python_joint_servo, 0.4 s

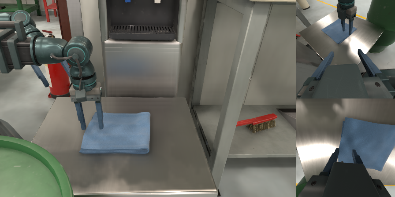R joints 43 10 15 0 -87 -88, 367 -471 464, 3 -4 -100, 71 -71 5, 42. L joints -39 7 14 43 -61 -63, 381 -275 548, 0 -76 -65, -100 0 0, 80. Torso joints 213. Camera 56 -971 909, 64 57 -52, 68 -74 3
right.servo_j([0.757, 0.010, 0.015, -0.003, -1.521, -1.540])
right.gripper.move(0.042)
left.servo_j([-0.672, 0.007, 0.014, 0.746, -1.072, -1.097])
left.gripper.move(0.080)
torso.move(0.213)

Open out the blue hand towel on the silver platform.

right.servo_j([0.758, 0.003, 0.009, 0.001, -1.514, -1.542])
